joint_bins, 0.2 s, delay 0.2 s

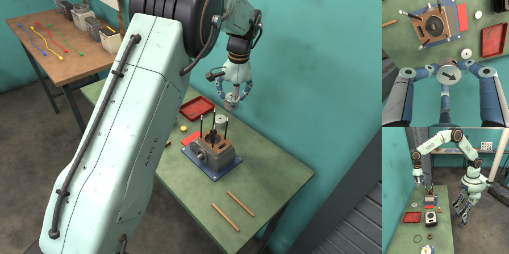R joints 4 36 73 0 60 -22, 598 -39 217, 5 -1 -100, 95 31 5, 42, tips 0 -23 146, 30 17 146, -26 15 146. Torso joints 280. Base. Camera -47 -167 712, 66 28 -70, 40 -92 0

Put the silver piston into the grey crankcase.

125 115 145 127 129 85 50 128 128 128 128 128 128 128 128 128 128 128 128 128
